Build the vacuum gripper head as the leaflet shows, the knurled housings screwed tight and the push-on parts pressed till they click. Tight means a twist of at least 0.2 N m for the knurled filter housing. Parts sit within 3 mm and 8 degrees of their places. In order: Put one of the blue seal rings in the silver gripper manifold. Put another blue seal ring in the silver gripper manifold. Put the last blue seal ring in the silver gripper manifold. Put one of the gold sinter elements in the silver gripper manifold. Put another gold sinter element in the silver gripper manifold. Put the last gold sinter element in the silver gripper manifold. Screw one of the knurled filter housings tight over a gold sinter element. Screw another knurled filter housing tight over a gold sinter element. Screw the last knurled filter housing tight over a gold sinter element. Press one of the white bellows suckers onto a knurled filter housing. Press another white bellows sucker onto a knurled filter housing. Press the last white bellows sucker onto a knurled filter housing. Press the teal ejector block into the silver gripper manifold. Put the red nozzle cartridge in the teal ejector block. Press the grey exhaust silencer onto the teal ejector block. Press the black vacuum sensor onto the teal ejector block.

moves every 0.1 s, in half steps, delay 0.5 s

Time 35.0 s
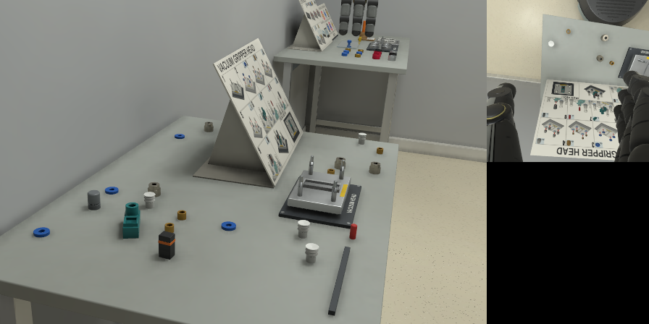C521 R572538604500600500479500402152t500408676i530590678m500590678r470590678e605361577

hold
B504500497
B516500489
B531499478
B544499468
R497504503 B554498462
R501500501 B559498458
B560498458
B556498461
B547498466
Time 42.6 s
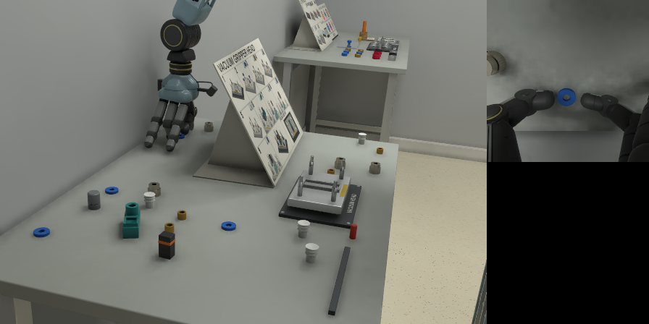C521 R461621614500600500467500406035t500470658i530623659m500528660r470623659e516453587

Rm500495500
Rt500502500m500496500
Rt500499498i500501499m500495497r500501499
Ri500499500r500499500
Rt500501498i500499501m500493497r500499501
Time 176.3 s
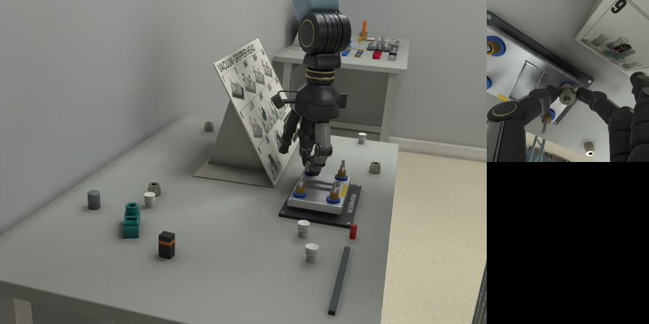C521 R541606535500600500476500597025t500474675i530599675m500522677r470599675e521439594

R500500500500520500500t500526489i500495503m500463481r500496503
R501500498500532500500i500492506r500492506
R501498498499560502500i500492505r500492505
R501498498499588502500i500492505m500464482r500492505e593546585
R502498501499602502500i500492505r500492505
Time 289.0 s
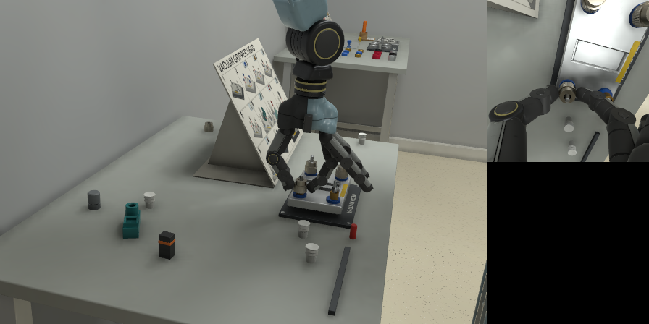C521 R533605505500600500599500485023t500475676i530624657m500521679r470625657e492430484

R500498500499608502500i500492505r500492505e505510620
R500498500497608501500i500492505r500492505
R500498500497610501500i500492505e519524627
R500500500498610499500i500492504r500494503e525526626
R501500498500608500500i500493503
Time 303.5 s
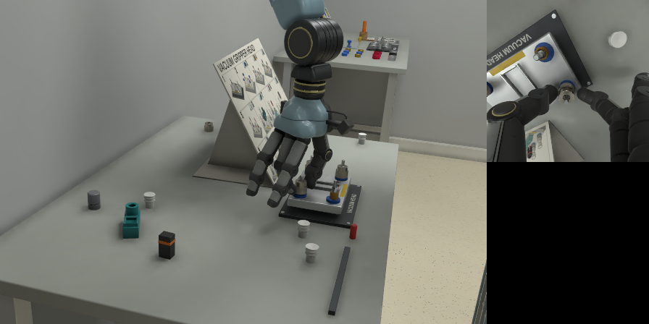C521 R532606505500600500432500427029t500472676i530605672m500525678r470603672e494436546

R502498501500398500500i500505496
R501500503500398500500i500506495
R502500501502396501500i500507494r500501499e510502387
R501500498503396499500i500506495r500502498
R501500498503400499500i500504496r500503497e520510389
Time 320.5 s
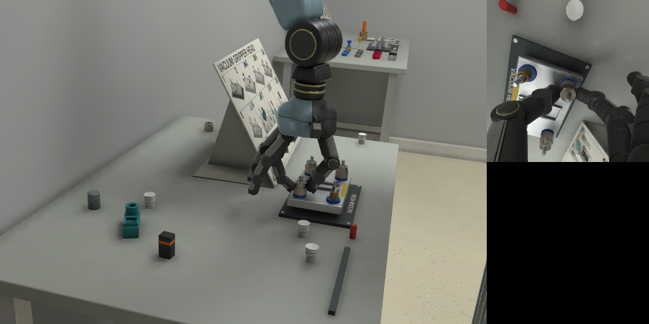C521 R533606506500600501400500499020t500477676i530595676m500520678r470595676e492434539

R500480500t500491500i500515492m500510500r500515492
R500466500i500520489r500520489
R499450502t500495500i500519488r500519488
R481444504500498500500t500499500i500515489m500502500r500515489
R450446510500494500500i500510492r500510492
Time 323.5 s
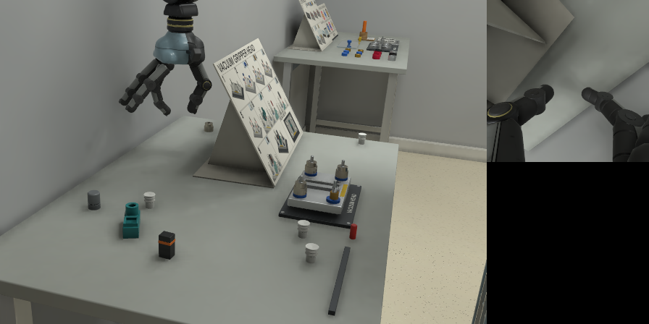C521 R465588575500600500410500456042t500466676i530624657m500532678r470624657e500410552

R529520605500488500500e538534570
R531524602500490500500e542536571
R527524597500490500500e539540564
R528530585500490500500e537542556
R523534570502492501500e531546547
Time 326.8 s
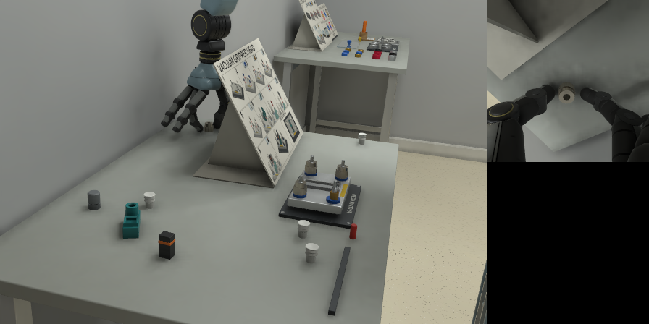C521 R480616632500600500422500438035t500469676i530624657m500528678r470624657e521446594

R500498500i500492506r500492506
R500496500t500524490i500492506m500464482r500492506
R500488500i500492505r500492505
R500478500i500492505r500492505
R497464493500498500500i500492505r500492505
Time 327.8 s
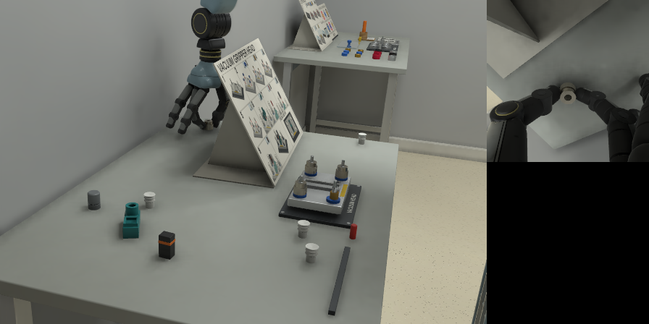C521 R480614632500600500422500438019t500478675i530607670m500520677r470607670e521444594

R469440413499470497500e472434448
R470444408498468499500
R472448405500466500500
R474452404498466499500
R480456400498466499500
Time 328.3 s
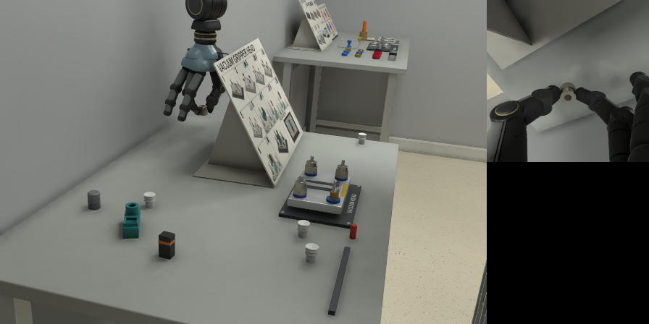C521 R475600621499600500431500428019t500478675i530598675m500520677r470598675e516428588

R485462399498464499500
R492466396500464500500
R498470394500462500500
R505476391501462498500
R514482392499462497500
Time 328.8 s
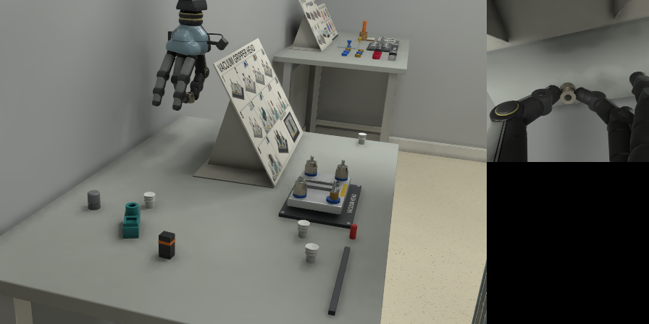C521 R468586597499600500455500411019t500478675i530598675m500520677r470598675e510411575

R520486393498462499500
R526490395498462499500
R532496397500462500500
R538500398500462500500
R549502403498464499500
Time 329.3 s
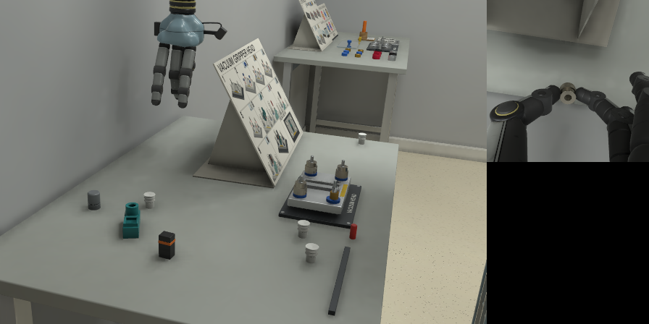C521 R466577570500600500487500401019t500478675i530598675m500520677r470598675e506400559

R559504410498464499500
R568506415500464500500
R576510418500464500500
R583510428501468498500
R592510441501470498500
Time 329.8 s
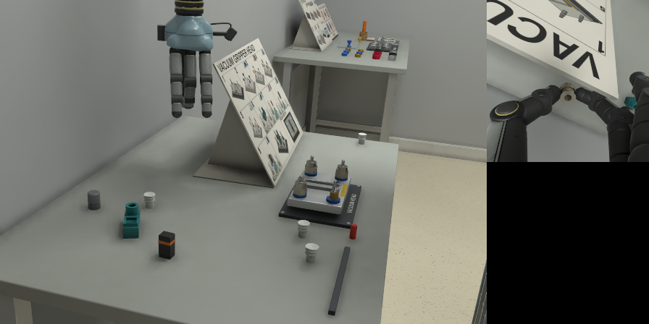C521 R473575543500600500521500402019t500478675i530598675m500520677r470598675e502394541

R596510448500472500500e494512415
R600512453500474500500e495518417
R601512459500476500500e495526413
R604512463501478498500
R604514463501478498500
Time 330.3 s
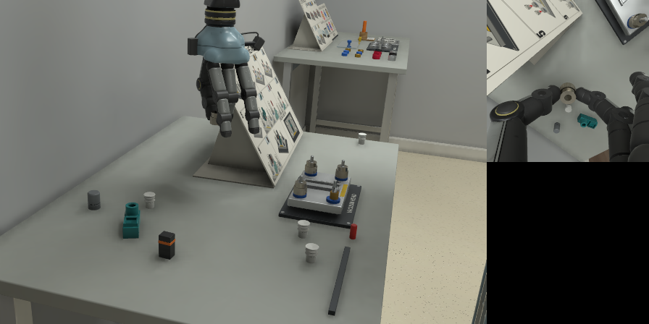C521 R491577521500600500551500414019t500478675i530598675m500520677r470598675e498393519

R606518467500478500500
R602520472500480500500
R599524474500482500500e505572417
R586530478500484500500e505576427
R573536484500486500500
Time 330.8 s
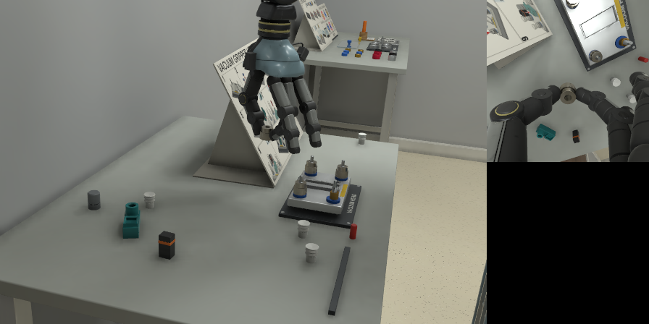C521 R517580509500600500569500428019t500478675i530598675m500520677r470598675e497398495

R548540489
R525540495498496499500
R507528500
R502512501
R500502500
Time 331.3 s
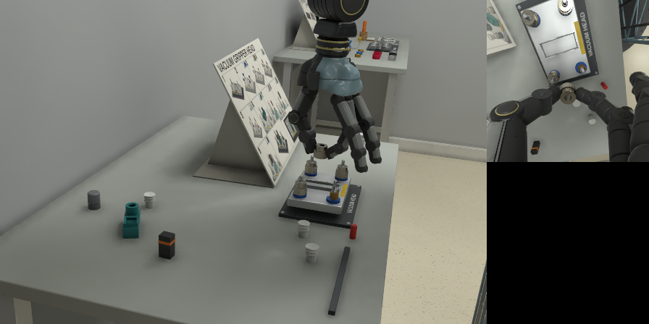C521 R541586502500600500580500440019t500478675i530598675m500520677r470598675e498415472

hold
hold
R499502502
R500506500
R500510500
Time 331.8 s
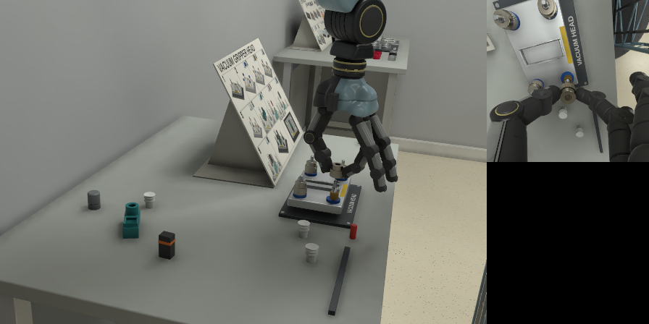C521 R549594500500600500583500445019t500478675i530598675m500520677r470598675e498427466

R502512501
R501512503
R499510502
R500510500
R500510500
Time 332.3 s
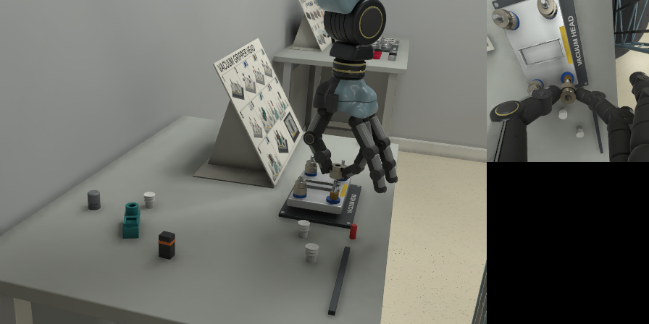C521 R549595500500600500583500445019t500478675i530598675m500520677r470598675e498428466

R500510500
R500510500
R502512501
R502512501
R500510500
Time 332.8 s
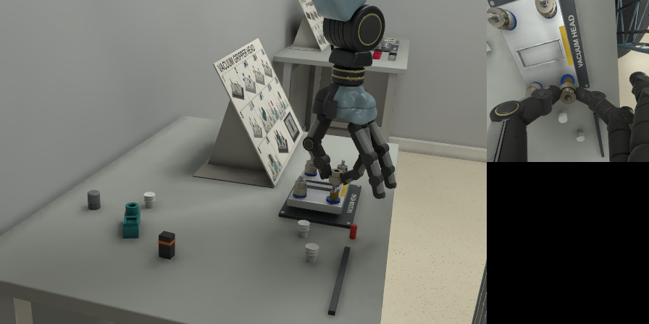C521 R549598500500600500583500445019t500478675i530598675m500520677r470598675e498431466

R500510500
R500510500
R500510500
R500510500
R502512501
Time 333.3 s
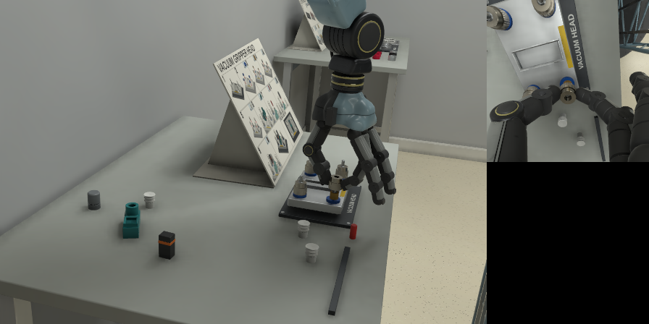C521 R549601500500600500583500445019t500478675i530598675m500520677r470598675e497435466

R502508501
R500504500
hold
hold
R502502501502542501500e480494552
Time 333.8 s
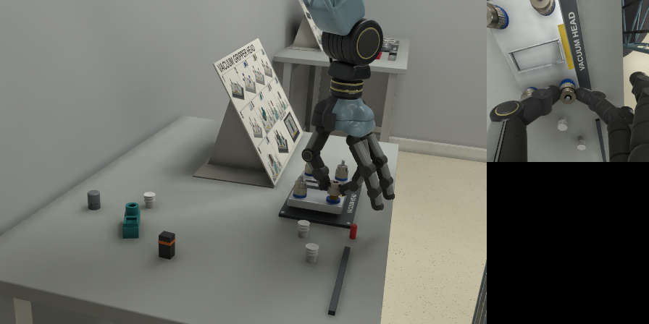C521 R549604500500600500583500445019t500478675i530598675m500520677r470598675e497437466

R502502501502586501500
R501502503500608500500
R500502500498608499500
R500502500498608499500e478504646
R501502503500608500500
R501502503500610500500e494516647
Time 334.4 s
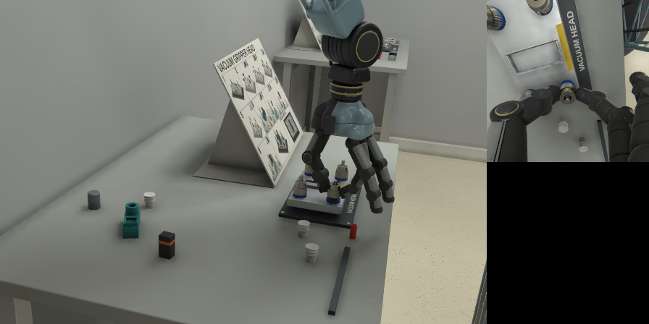C521 R549605500500600500577500437019t500477675i530598675m500520677r470598675e496438469

R500502500500610500500
R500502500497608501500
R502502501497608501500e520532655
R502502501500606500500e531540657
R502502501500604500500
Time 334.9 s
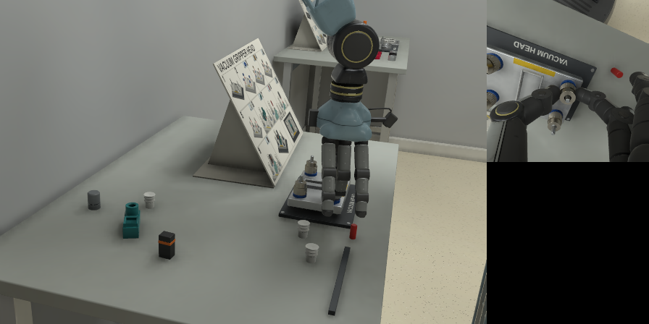C521 R549605500500600500492500400019t500477675i530598675m500520677r470598675e489437503

R502502501499604502500
R502502501497604501500
R502502501498602499500e572562638
R502502501500602500500
R502502501499604502500
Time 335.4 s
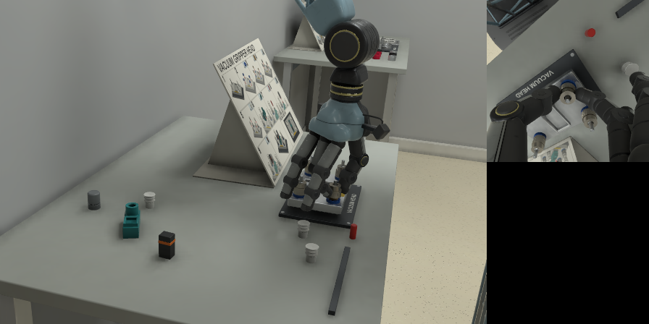C521 R549605500500600501413500450019t500478675i530598675m500520677r470598675e493443540

R502502501499604502500e600580617
R502502501500578500500
R502502501500538500500
hold
hold
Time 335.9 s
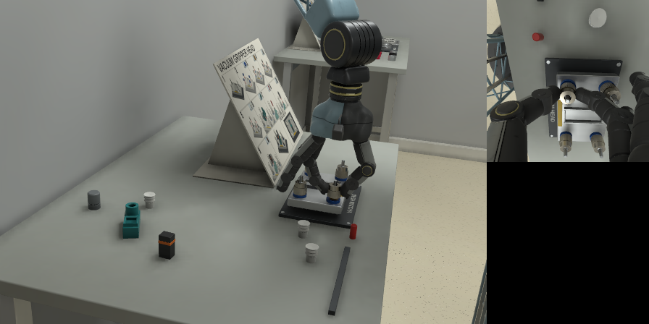C521 R549605500500600500408500539019t500478675i530598675m500520677r470598675e508458575

R502502501500498500500t500523490i500499500m500465483r500499500
R502502501500492500500t500511496m500482494
R502504501500484500500t500500499i500501500m500499500r500501500e490492493
R502504501500476500500t500499500i500501500m500501500r500501500
R499502502500468500500
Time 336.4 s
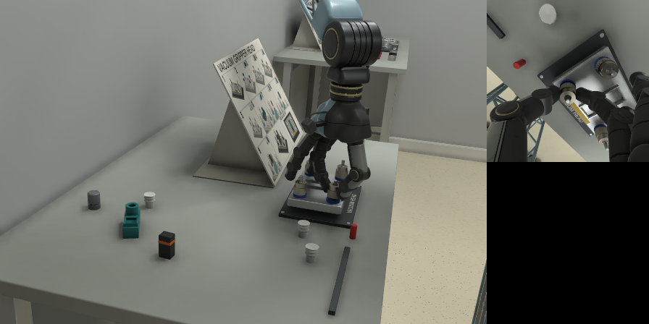C521 R549605500500600500441500581019t500478675i530598675m500520677r470598675e522469591

R499500502500442500500t500499500
R498500499500416500500t500499500m500500499e423436413
R498500499500400500500
R500498500501398498500e422430379
R500498500501398498500
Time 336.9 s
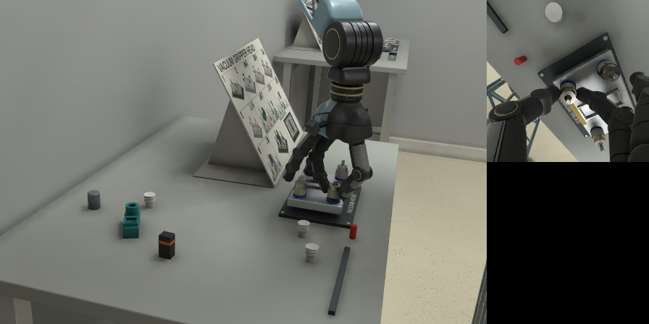C521 R549605500500600500434500575023t500476675i530599675m500522677r470599675e520468589

R500500500501400498500
R500500500501398498500m500499500e451452360
R500498500501396498500
R500498500500396500500
R500498500500396500500
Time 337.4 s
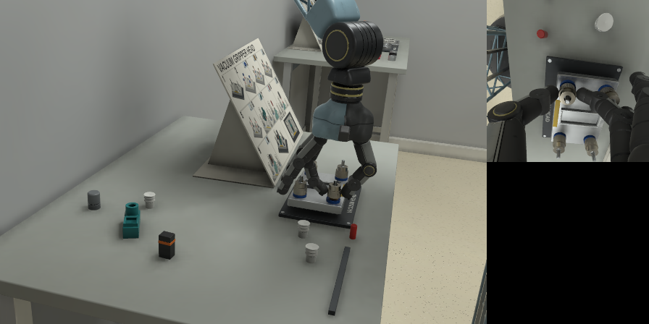C521 R549606500499600500401499511025t500474675i530598675m500523677r470598675e502453566

R501500498503396499500e489478354
R500500500503396499500
R500500500500394500500
R500500500500394500500t500501499
R503500499502396501500e521500356
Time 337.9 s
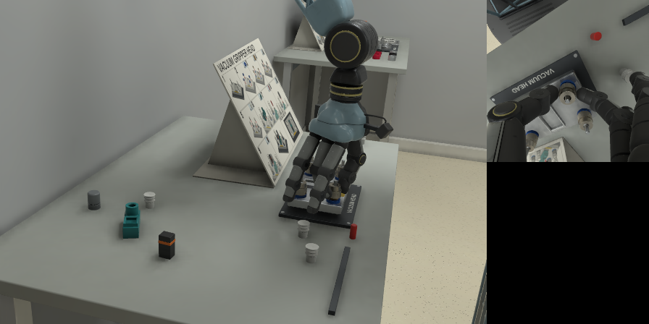C521 R549605500500600499432499426025t500474675i530598675m500523677r470598675e491441530

R503500499502396501500
R502500501502396501500t500501500e536510361
R500500500502396501500
R500500500502396501500e553520365
R502500501502396501500
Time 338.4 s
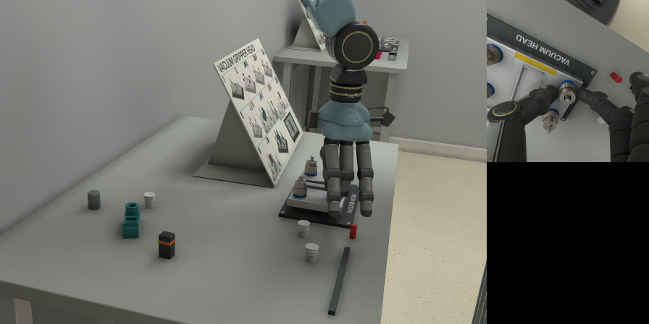C521 R549605500500600499522499403025t500474675i530598675m500523677r470598675e490437494

R502500501502412501500
R502500501502438501500t500502500
R500500500500466500500t500502500
hold
hold
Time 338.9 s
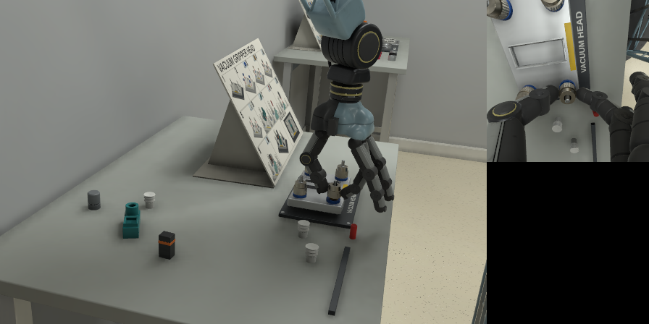C521 R549605500500600500593500462025t500474675i530598675m500523677r470598675e500440459

hold
R503500499502504501500t500500501i500513492m500502501r500513492
R502500501500510500500t500499500i500526481m500499501r500526482
R500500500500520500500t500499500i500524483m500498501r500524483
R500500500500534500500m500496501e471486548
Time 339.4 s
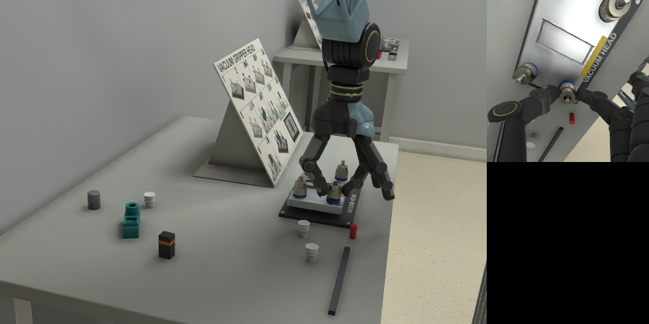C521 R549605500500600500599500511025t500475675i530598675m500523677r470598675e510445442

R500500500500562500500m500496500
R500500500500590500500t500506498i500499500m500493497r500501499
R497500501500604500500t500516495i500495504m500479491r500497503
R498500499500610500500t500524490i500493506m500466482r500493506e445478641
R498500499498612499500t500525490i500492506m500463481r500493506
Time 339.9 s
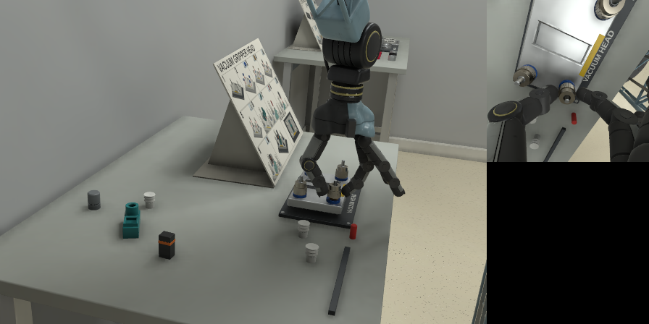C521 R549605500500600500600500504026t500473676i530620661m500522678r470620661e509444443

R499500502497610501500t500525489i500492506r500492506
R499498502497610501500i500492506r500492506
R500498500500610500500i500492505m500463481r500492506e479498644
R500500500498610499500i500492505r500492505
R499500502498610499500i500492505r500493504
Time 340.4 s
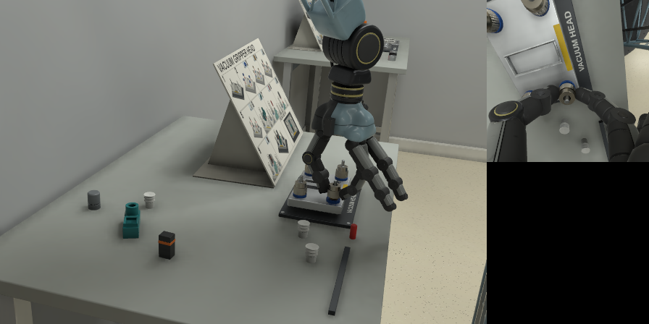C521 R549606500500600501574501432020t500476675i530620660m500519677r470621660e496438470

R499498502500608500500i500492505r500495503e506518650
R499500502500604500500i500492504r500494503
R499500502499602502500i500494503r500494503
R499500502499602502500i500495502
R499500502499600502500i500496502r500495502e543542646
